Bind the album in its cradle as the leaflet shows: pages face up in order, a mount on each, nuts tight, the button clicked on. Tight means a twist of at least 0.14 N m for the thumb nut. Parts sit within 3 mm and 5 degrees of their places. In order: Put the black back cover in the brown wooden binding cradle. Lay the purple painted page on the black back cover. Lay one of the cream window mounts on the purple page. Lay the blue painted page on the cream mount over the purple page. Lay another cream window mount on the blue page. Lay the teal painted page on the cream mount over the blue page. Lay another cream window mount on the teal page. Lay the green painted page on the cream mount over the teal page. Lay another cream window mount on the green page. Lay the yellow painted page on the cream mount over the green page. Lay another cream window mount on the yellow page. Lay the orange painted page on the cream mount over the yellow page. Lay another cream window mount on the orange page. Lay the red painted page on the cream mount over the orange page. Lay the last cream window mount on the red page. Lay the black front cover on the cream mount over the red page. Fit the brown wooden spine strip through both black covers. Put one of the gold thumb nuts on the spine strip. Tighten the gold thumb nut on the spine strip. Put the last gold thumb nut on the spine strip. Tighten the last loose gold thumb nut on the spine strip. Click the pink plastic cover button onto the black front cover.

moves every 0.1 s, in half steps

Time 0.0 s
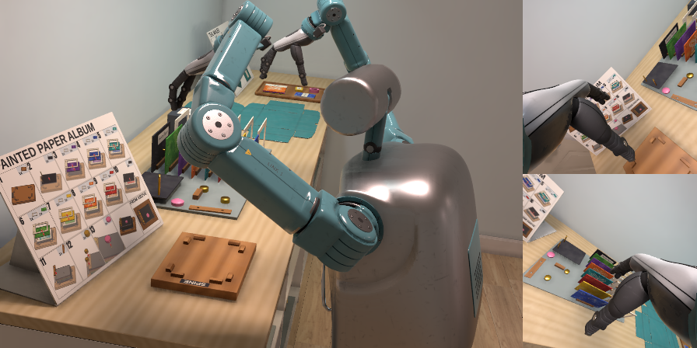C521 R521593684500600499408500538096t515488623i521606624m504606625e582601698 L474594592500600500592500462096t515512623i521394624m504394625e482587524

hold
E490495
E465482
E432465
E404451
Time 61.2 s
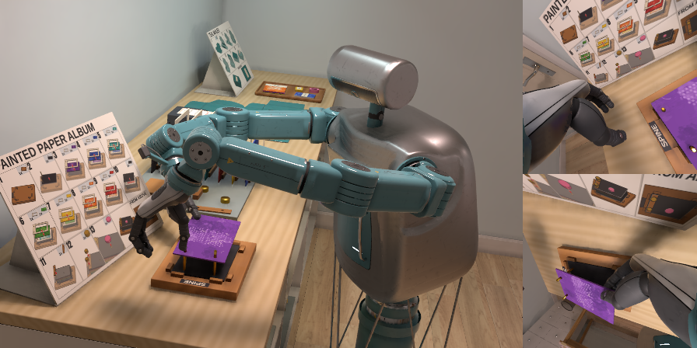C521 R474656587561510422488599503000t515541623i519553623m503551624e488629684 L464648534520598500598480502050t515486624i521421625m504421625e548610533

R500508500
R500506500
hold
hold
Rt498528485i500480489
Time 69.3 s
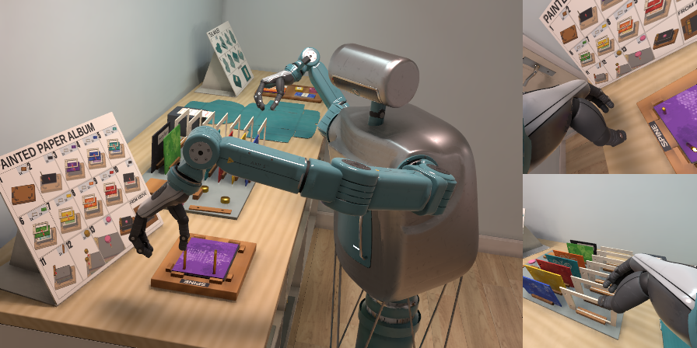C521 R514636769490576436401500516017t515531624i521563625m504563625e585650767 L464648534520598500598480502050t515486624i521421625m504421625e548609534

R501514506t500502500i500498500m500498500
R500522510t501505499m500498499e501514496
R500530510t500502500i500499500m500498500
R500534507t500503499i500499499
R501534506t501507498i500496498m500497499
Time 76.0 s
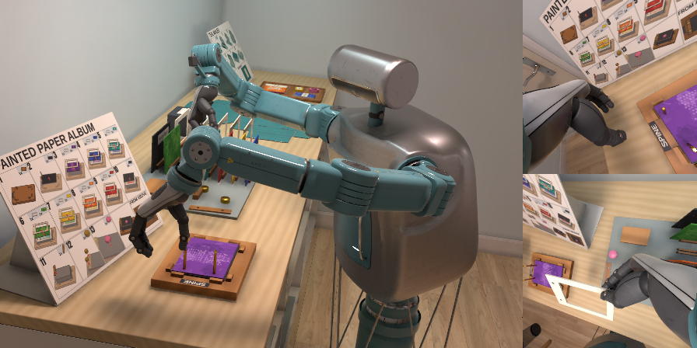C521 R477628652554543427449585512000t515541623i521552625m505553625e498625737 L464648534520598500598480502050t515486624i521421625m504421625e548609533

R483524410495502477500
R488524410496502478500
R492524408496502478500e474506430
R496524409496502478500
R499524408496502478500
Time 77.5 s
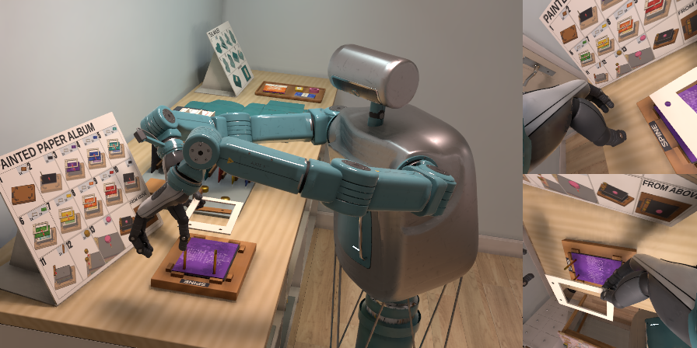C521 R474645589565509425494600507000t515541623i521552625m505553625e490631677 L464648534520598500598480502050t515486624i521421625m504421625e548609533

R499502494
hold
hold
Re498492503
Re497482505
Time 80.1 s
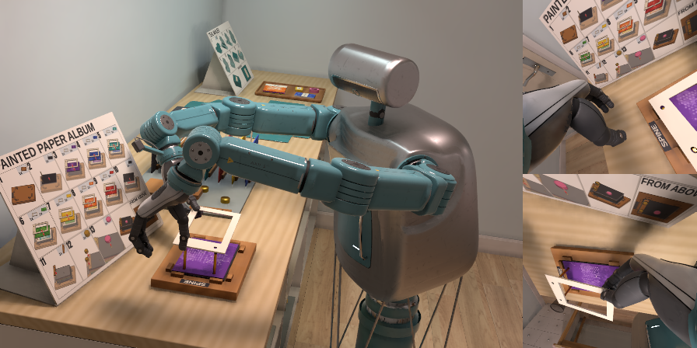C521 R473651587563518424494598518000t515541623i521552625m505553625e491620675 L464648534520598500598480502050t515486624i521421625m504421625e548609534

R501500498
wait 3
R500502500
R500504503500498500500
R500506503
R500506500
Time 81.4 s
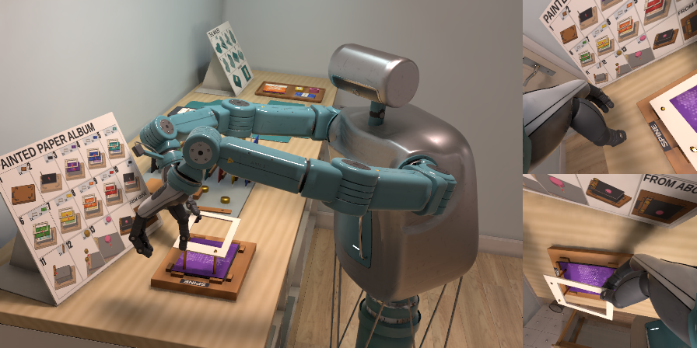C521 R474654588564518425494598518000t516541623i521552625m509552625e491622675 L464648534520598500598480502050t515486624i521421625m504421625e548609534

R500504500
hold
Rm500486492
Rm501487493
hold
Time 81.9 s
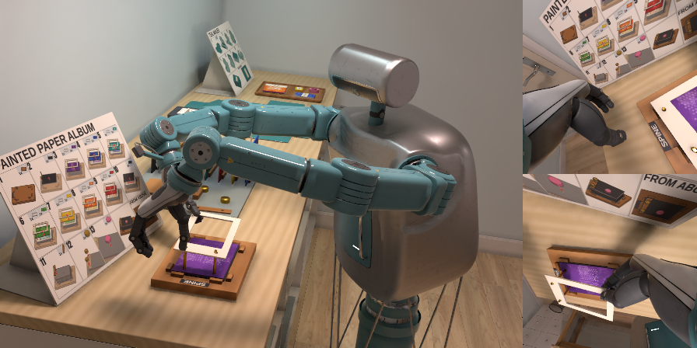C521 R474654588564518425494598518000t515541623i521552625m504553625e491622675 L464648534520598500598480502050t515486624i521421625m504421625e548609534

hold
R500502500
R500504500
R500506500
R500508500
R499510502
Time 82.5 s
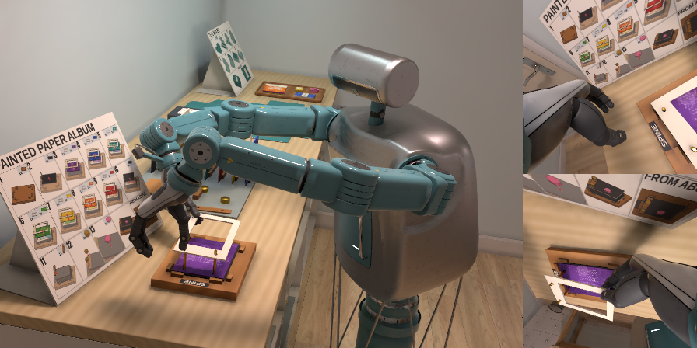C521 R474655588564518425494598518000t515541623i521552625m504553625e491623675 L464648534520598500598480502050t515486624i521421625m504421625e548609534

R499510502
R500508500
R500508500
R500506500
R500504500
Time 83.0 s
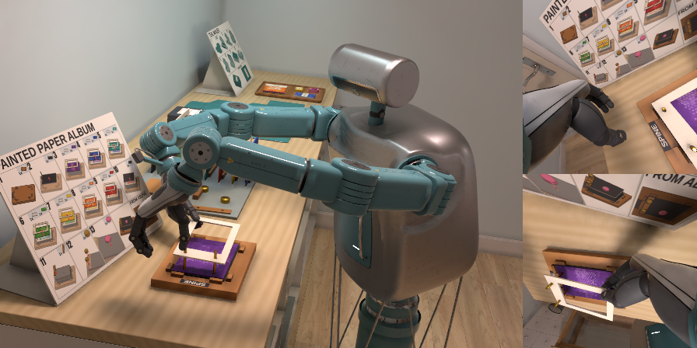C521 R473658588564518425494598518000t515541623i521552625m504553625e491624675 L464648534520598500598480502050t515486624i521421625m504421625e548609534

hold
hold
hold
Rt503519492i499489495m500493496
Rt499500500i500499500m500499500
Rt500499500i500501500m500501500
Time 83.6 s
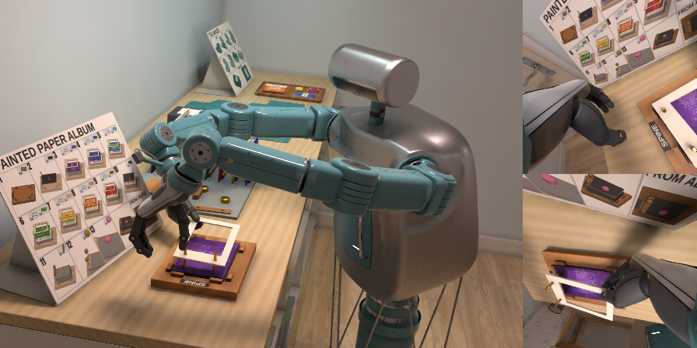C521 R473658588564518425494598518000t515539624i522553625m504553625e491624675 L464648534520598500598480502050t515486624i521421625m504421625e548609534

Rt500499500i500501500m500502500
Rt500499499i500502499m500502499
Rt500498500i500503500m500503500
Rt500495500i500506500m500505500
Ri499505500
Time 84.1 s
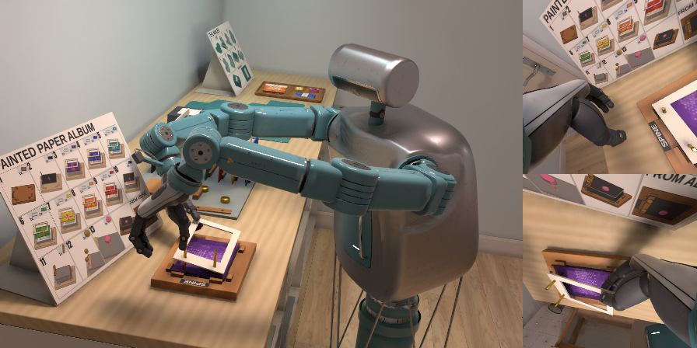C521 R473658588564518425494598518006t515536624i522557625m504557625e491624675 L464648534520598500598480502050t515486624i521421625m504421625e548609534

hold
hold
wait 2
R499500504
R499500512m500501500
R500498517e491490523
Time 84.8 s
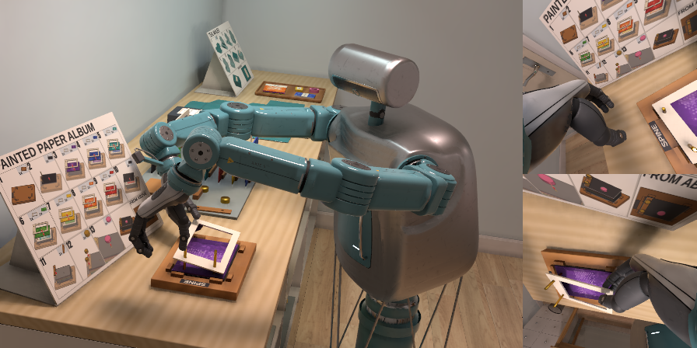C521 R473658589564518425494598518012t515533624i521560625m504560625e491624677 L464648534520598500598480502050t515486624i521421625m504421625e548609534

R501498520i500501501
R501498523
R501498523
R499498522
R499500519t500499501
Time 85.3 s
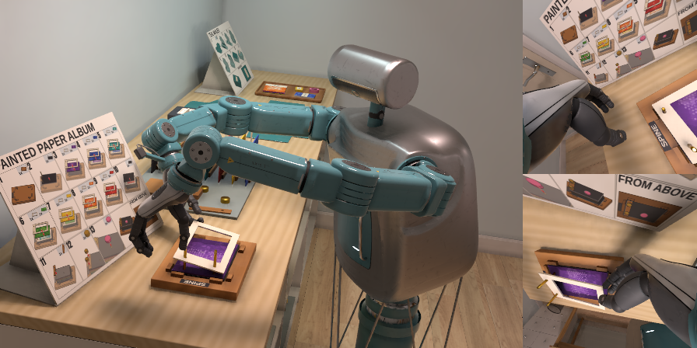C521 R473657595564518425494598518013t515533624i521561626m504561625e489622684 L464648534520598500598480502050t515486624i521421625m504421625e548609533

R500500514
R500500510
hold
hold
hold
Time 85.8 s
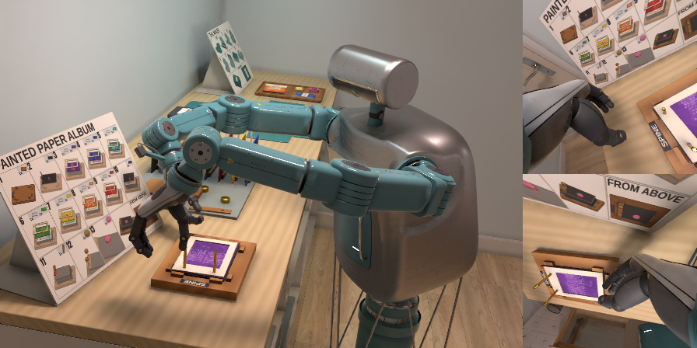C521 R473657597564518425494598518014t515532625i521561626m504561625e488622686 L464648534520598500598480502050t515486624i521421625m504421625e548609533

R503488520501500506500
R504476542501498513500m500501500
R504460567502498521500
R507452581501498526500
R508446586503498527500e515448596
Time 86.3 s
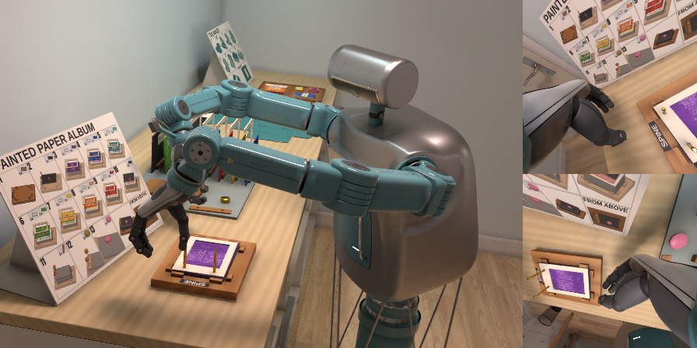C521 R474650610561527426480596518015t515532625i521561626m504562625e488615703 L464648534520598501598480501050t515486624i521421625m504421625e548609533

R508446589503496527500t500499500i500501500
R511448589504496530500
R512450590504496530500
R517456590504496530500
R520462590504496530500e546478587
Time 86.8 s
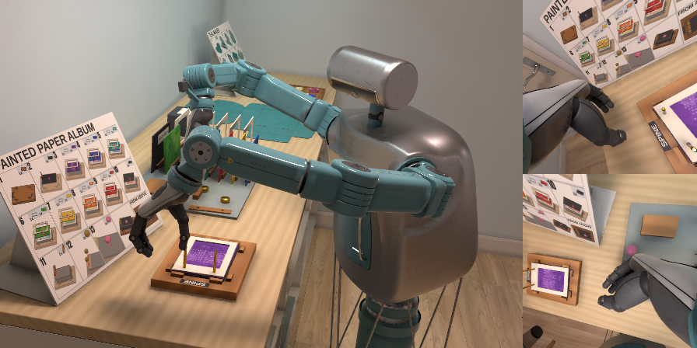C521 R477637634553545428454586520016t515531625i521562626m504562625e496606727 L464648534520598500598480501050t515486624i521421625m504421625e548610533

R525466589502496531500
R530468590502496531500
R531474591504496532500
R532476589504496532500
R537478590503496534500
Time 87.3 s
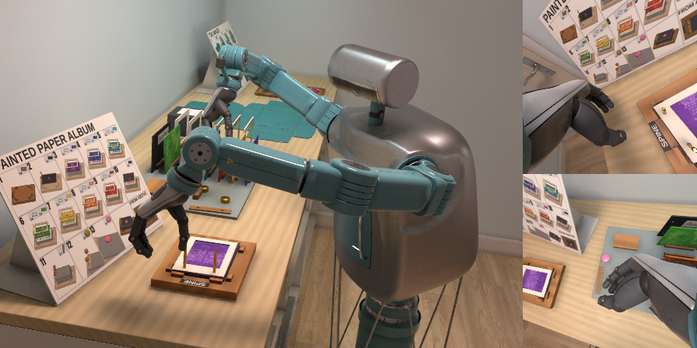C521 R485629661537562430427566520016t515531625i521562626m504562625e511606750 L464648534520598501598480501050t515486624i521421625m504421625e548609533

R537480590503496534500
R535484589504496532500
R535488589504496532500
R537494590504496532500
R537500593505496531500
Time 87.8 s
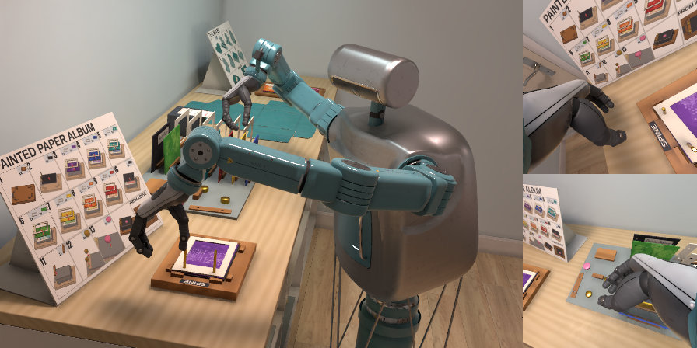C521 R493627683519572433411542520016t515531625i521562626m504562625e531620767 L464648534520598501598480501050t515486624i521421625m504421625e548609533

R536508591505496528500
R535514593503496527500t500501500
R535520593503496527500
R536526591503498527500
R534530590503498527500e616590484
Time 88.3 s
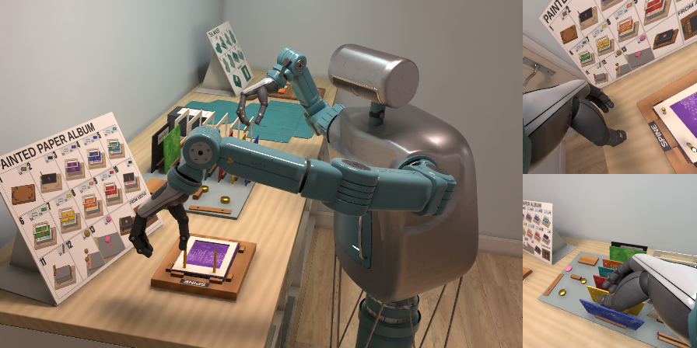C521 R503632710499576435403514518015t515532625i521562626m504562625e559644772 L464648534520598501598480501050t515486624i521421625m504421625e548609533

R534532588504496525500i500499500m500499500e616580472
R525536572503498520500
R519540550501498513500
R510542527501498506500
R502538511
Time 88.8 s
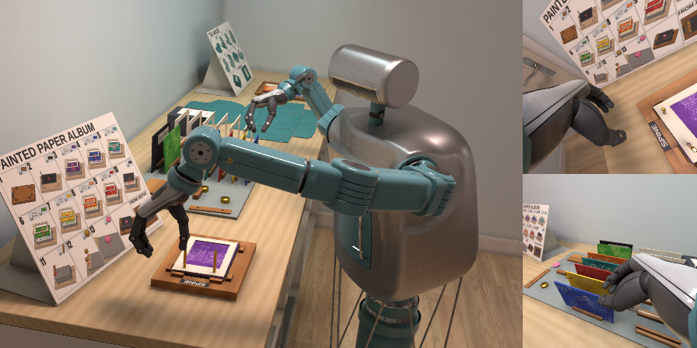C521 R508642724490576436401500516014t515532625i521561626m504561625e581662764 L464648534520598500598480502050t515486624i521421625m504421625e548609533

R500528503
R500520500t500501500e507516490
R500516500
R500516500
R500516500
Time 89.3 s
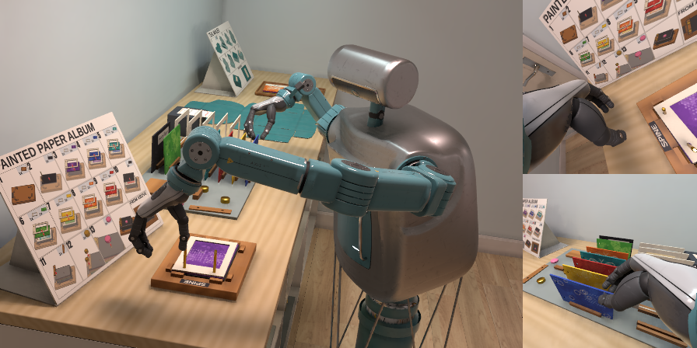C521 R508647725490576436401500516013t515533625i521561626m504561625e584665761 L464648534520598500598480501050t515486624i521421625m504421625e548609533

R500514500
R500508500
hold
hold
Rt500504500i500496500m500497500
Rt500506500i500493500m500495500
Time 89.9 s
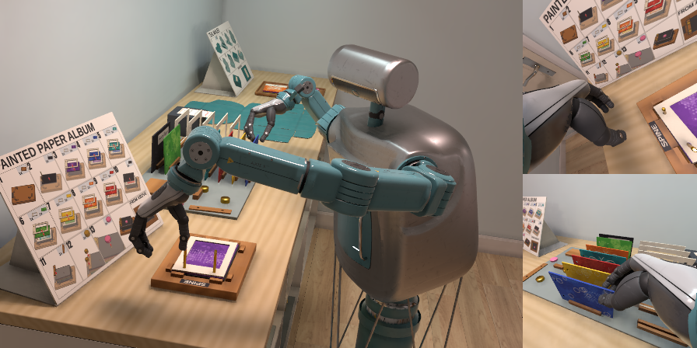C521 R508649725490576436401500516010t515535625i521560626m504560625e585666760 L464648534520598500598480502050t515486624i521421625m504421625e548609533

Rt500506500m500495500
Rt500506499i500493499m500495500
Rt500506499i500494499m500495500
Rt500502500i500498500m500495500
Rt502515495i499490496m500496498
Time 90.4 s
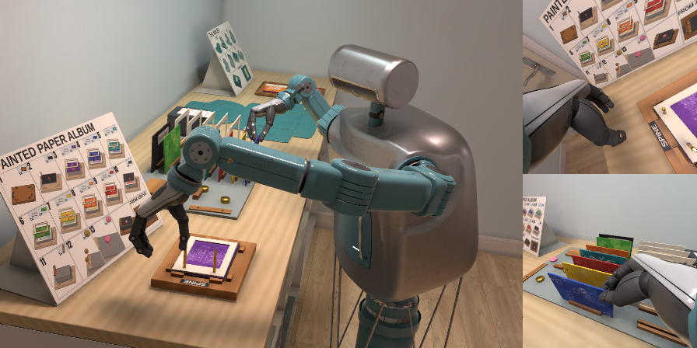C521 R508649725490576436401500516000t515539625i521553626m504554626e585666760 L464648534520598500598480502050t515486624i521421625m504421625e548609533

Rt504530486i498481491m500492495
Rt506540476i498475485m501489492
Rt506539478i498475486
R500498500i497474486m501487493
R500482500
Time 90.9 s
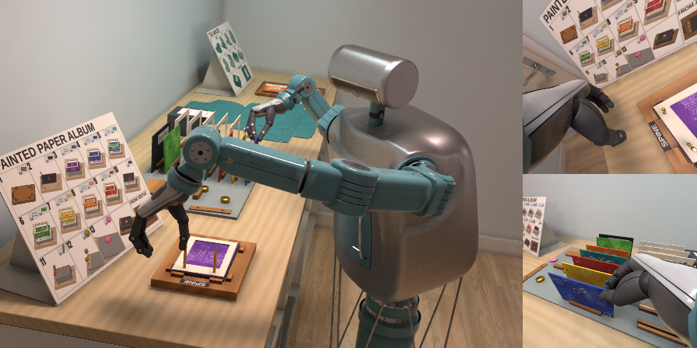C521 R508648725490576436401500516000t515542624i521553626m503554625e585666760 L464648534520598500598480502050t515486624i521421625m504421625e548609533

R498460499e475478521
R497436493
R496420485
R490424469500500497500e438436542
R482436453
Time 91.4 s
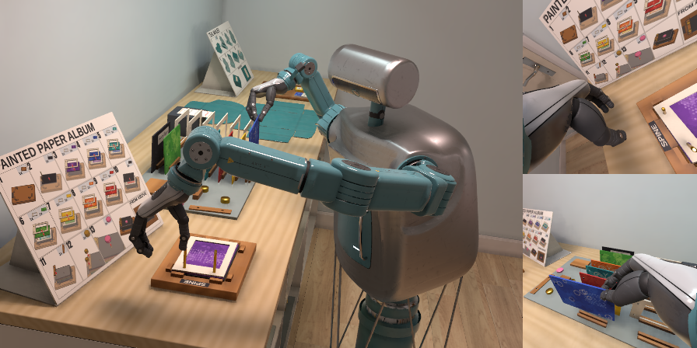C521 R506631720490577436401501516000t515541624i521553626m502553625e574654769 L464648534520598500598480502050t515486624i521421625m504421625e548609533

R473448437498500496500
R469454426499500494500
R468462424497500493500
R467466425497500490500
R469474429496500488500
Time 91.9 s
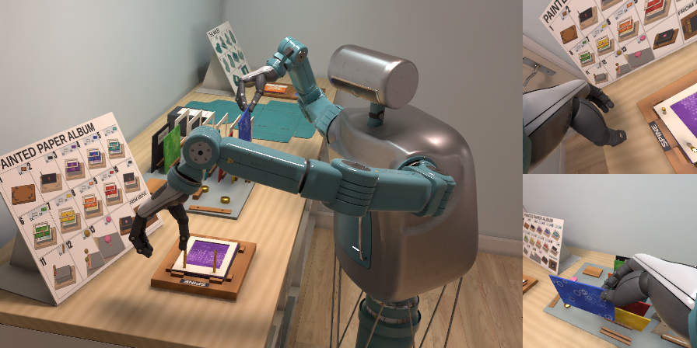C521 R499620702495576436402507516000t515541624i521553626m502553625e553634773 L464648534520598500598480502050t515486624i521421625m504421625e548609533

R471482433498502486500
R471490438497502480500
R470496442496500478500t505538478i498473485
R469504446496500475500
R471510448496502470500
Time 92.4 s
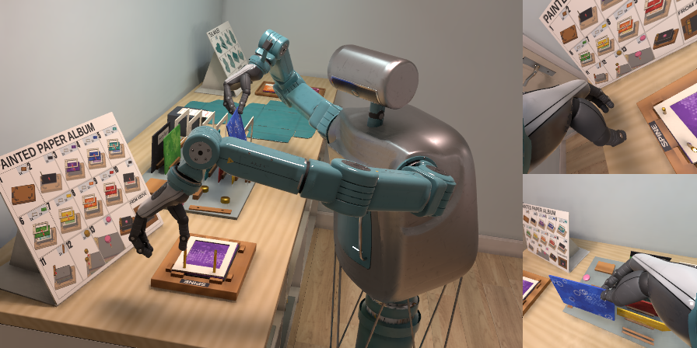C521 R491618684511574434406529517000t514541624i521553626m502553625e532620767 L464648534520598500598480502050t515486624i521421625m504421625e548609533

R473514449496502468500
R473516449495502469500e453474466
R473516449495502469500
R473514449495502469500
R473516449495502469500
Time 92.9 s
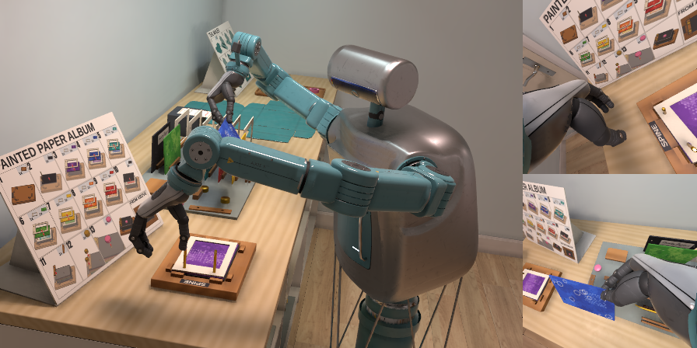C521 R484622670532565431419557516000t514541624i521553626m502553625e517614758 L464648534520598500598480502050t515486624i521421625m504421625e548610533

R474518450495500469500
R474518450495500469500
R473518449495502469500
R475518445496502470500
R479518443496502470500
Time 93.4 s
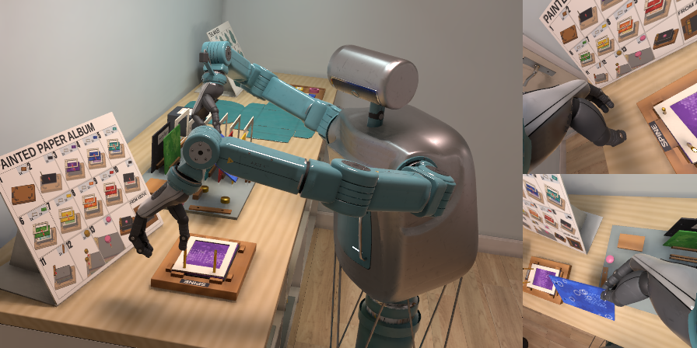C521 R478627656548551428439578514000t514541624i521553626m502553625e505612745 L464648534520598500598480502050t515486624i521421625m504421625e548610533

R482520438495502472500
R485522435497502473500
R486524429497500473500
R488524423496502475500e466502437
R492524418496502478500
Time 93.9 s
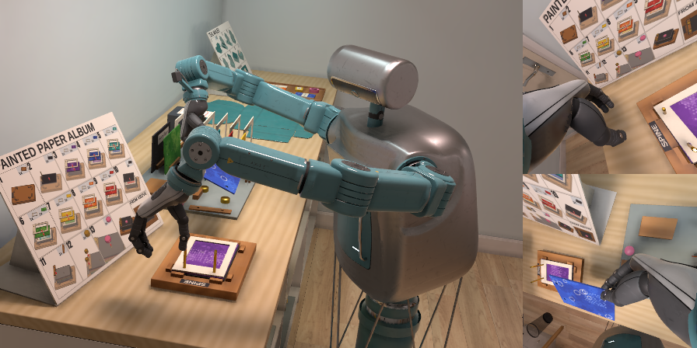C521 R475632637558535426461591512000t514541624i521553626m502553625e495613729 L464648534520598500598480502050t515486624i521421625m504421625e548610533

R497522414498502479500
R499524411496502478500
R498524410495502479500
R498526413497502480500
R499526411497502480500
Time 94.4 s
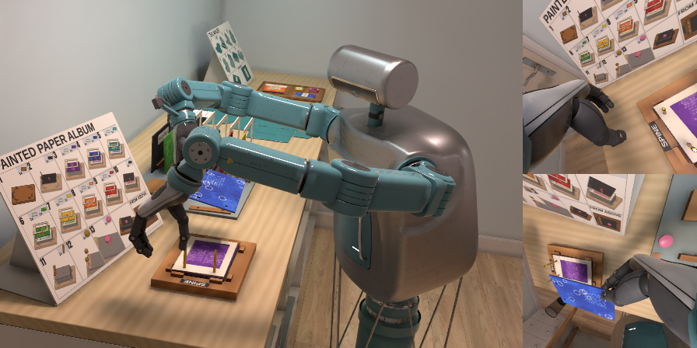C521 R475638613563521425480597510000t514541624i521553626m502553625e488617708 L464648534520598500598480502050t515486624i521421625m504421625e548610533

R498528410497502480500e494516412
R496528412497500483500
R498526420498500489500t504538479m503487493
R497524432499502492500
R495518448499502494500
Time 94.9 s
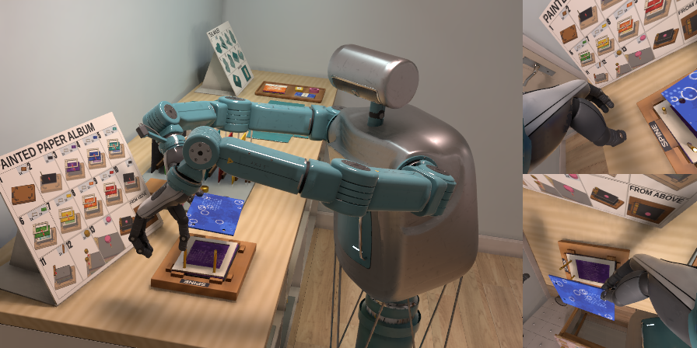C521 R474645592565512425492599509000t514541624i521553626m502553625e489622685 L464648534520598500598480502050t515486624i521421625m504421625e548609533

R498512464
R499506480
hold
hold
hold
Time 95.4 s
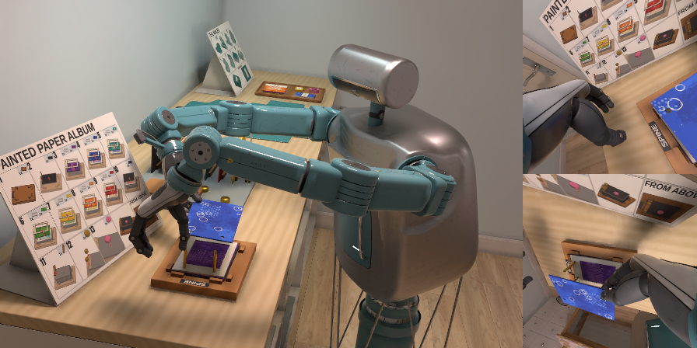C521 R474646588565511425493599508000t514541624i521553626m502553625e490623678 L464648534520598500598480501050t515486624i521421625m504421625e548609533

R500502500501502498500
R498506499
R498512499502504497500
R498516499503506495500
R498518499503506495500
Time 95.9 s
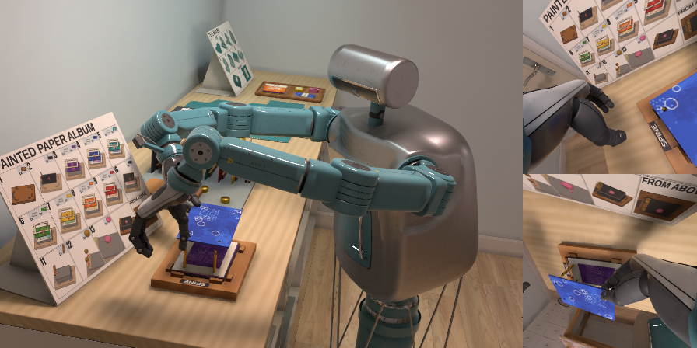C521 R473649588562511423496599511000t514541624i521553626m502553625e490624678 L464648534520598500598480502050t515486624i521421625m504421625e548609533

R498516499505504496500
R498512499504504498500
R498506499
hold
hold
R500500500
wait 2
R500502500t504538478i498472484
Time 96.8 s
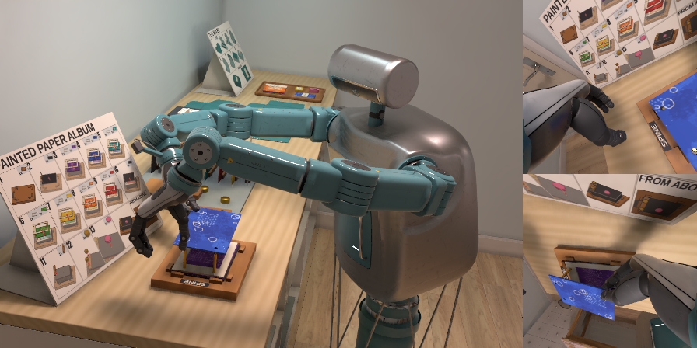C521 R473651587561512422497599513000t514541624i521553626m502553625e490625678 L464648534520598500598480502050t515486624i521421625m504421625e548609533

R500502503
R500504503
R499506502
R500508500
R501508498
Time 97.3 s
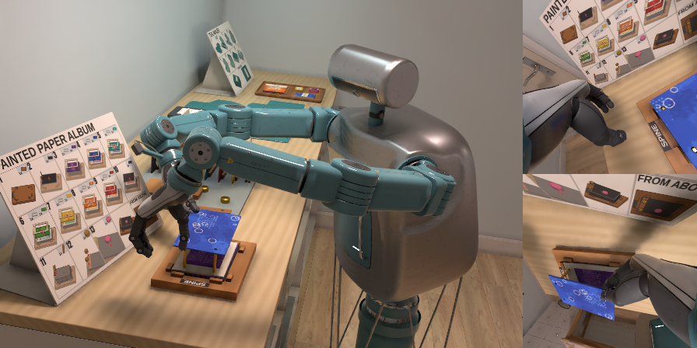C521 R473652588561512422497599513000t514541624i521552626m502553625e490626679 L464648534520598500598480502050t515486624i521421625m504421625e548609533

R500508500
R500506500
R500504500
R500504500
hold
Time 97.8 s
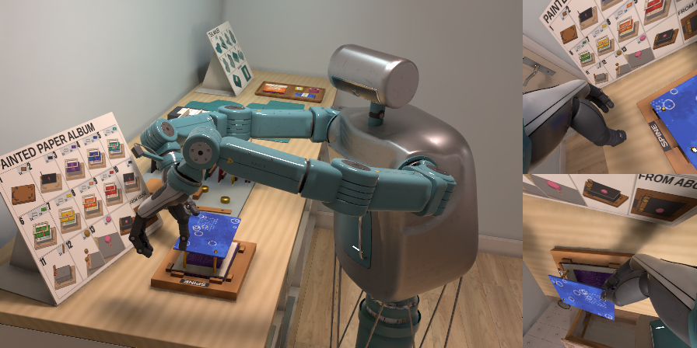C521 R473654588561512422497599513000t514541624i521552626m502553625e490627679 L464648534520598500598480502050t515486624i521421625m504421625e548609533

hold
hold
R500502500
R500504500
R500508500
R500510500
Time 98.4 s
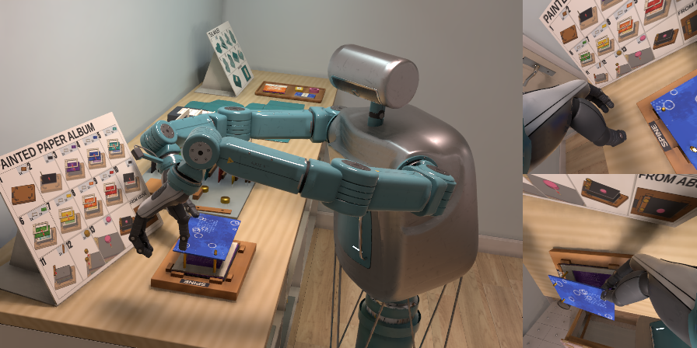C521 R473655588561512422497599513000t514541624i521552626m502553625e490627679 L464648534520598500598480502050t515486624i521421625m504421625e548609533

R499510502
R499510502
R500508500
hold
R501502498
hold
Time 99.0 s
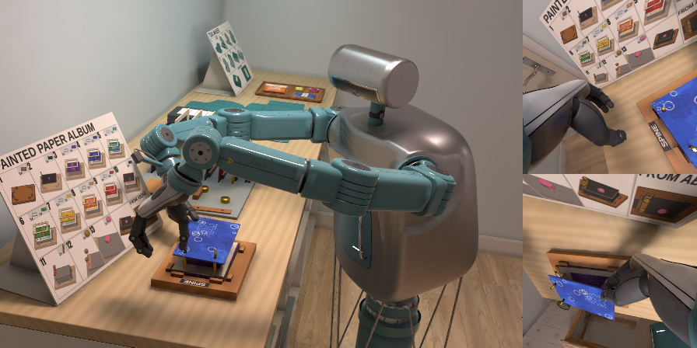C521 R473657588561512422497599513000t514541624i521552626m502553625e490629679 L464648534520598500598480502050t515486624i521421625m504421625e548609533

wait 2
Rt501521491i499485493m502492496
Rt499500500i500499500m500499500
Rt500499500i500501500m500501500
Rt500499500i500502500m499502500
Rt500499499i500502499m500502499
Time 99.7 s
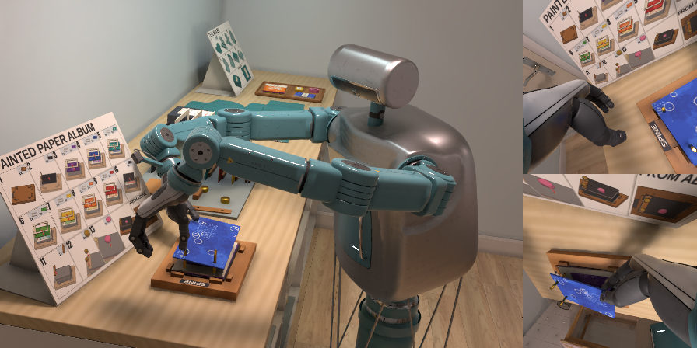C521 R473657588561512422497599513001t514538625i521554626m502555625e490629679 L464648534520598500598480502050t515486624i521421625m504421625e548609533

Rt500499499i500503499m500503499
Rt501494499i500507500m500507500
Ri500506500m501506501
Rt501496500i500503500
Rm502501500
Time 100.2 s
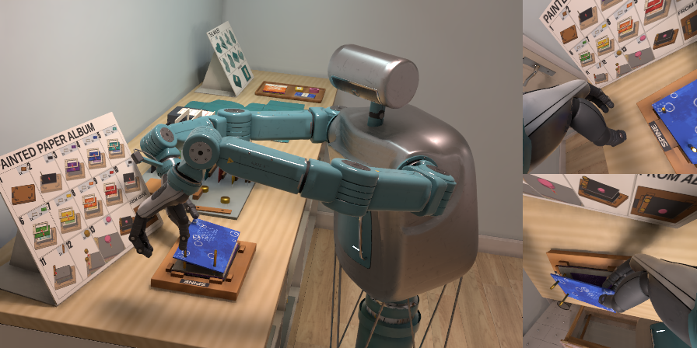C521 R473657588561512422497599513013t515533624i521561625m503562625e490629679 L464648534520598500598480502050t515486624i521421625m504421625e548609533

hold
hold
R501500506
R500500510i500501500
R500498517m500499500
R501498523e493494527
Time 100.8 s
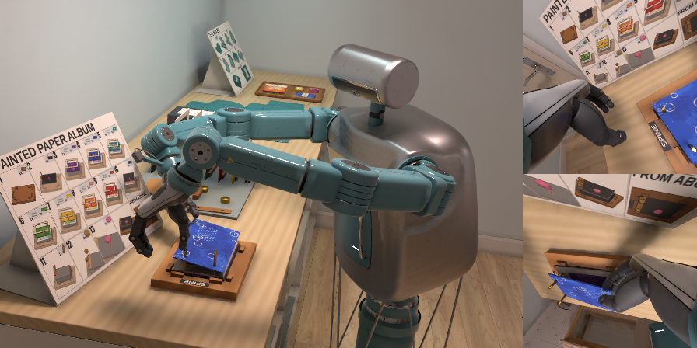C521 R473657590561512422497599513014t515533624i521561625m504562625e489629682 L464648534520598500598480501050t515486624i521421625m504421625e548609533

R503498524
R501500523501500498500
R501500520
R502498518t500499500
R502498514
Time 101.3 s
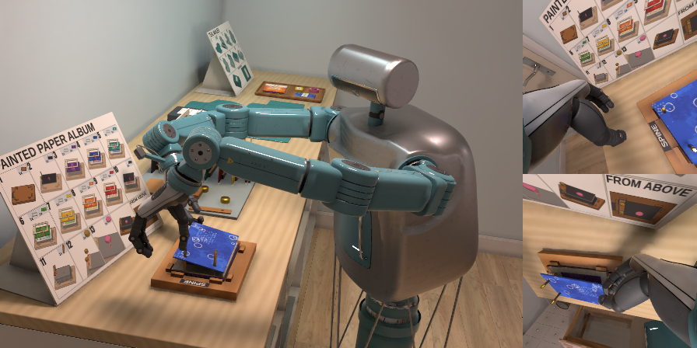C521 R473657595561512421498599513014t515533624i521561625m504561625e488628688 L464648534520598500598480502050t515486624i521421625m504421625e548609533

R500500510
hold
hold
hold
R502488518500500507500
